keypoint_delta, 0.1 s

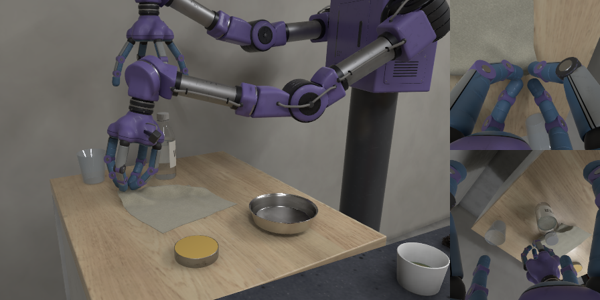R -219 126 1155, 0 100 0, 51 0 -86, 195, tips 0 -110 179, 109 0 179, 0 109 179, -109 0 179. L -243 355 882, -21 97 -13, -20 -18 -96, 16, tips 0 20 179, 15 -3 176, 2 -16 176, -19 0 179. Camera 401, 0 29 96, 100 0 0

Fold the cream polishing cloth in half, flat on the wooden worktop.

R500500500 L507475488497495472503505524t500513500i512495495m508485496r487500500
